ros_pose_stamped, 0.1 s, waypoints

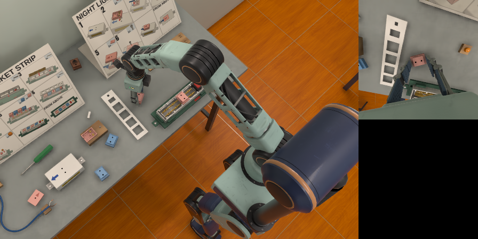R 561 87 37, 0 0 -100, 50 -87 0, 50. Base. Camera 26 489 1467, 23 -29 -93, -69 -72 6
pose: {position: {x: 0.5611, y: 0.0874, z: 0.0374}, orientation: {x: -0.967, y: -0.256, z: 0.001, w: 0.001}}
gripper: {position: 0.0501}
base: {forward: 0.0000, left: 0.0000, turn_left: 0.000}

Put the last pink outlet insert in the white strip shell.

pose: {position: {x: 0.5613, y: 0.0868, z: 0.0326}, orientation: {x: -0.967, y: -0.255, z: 0.002, w: -0.001}}
base: {forward: -0.0002, left: 0.0004, turn_left: -0.001}
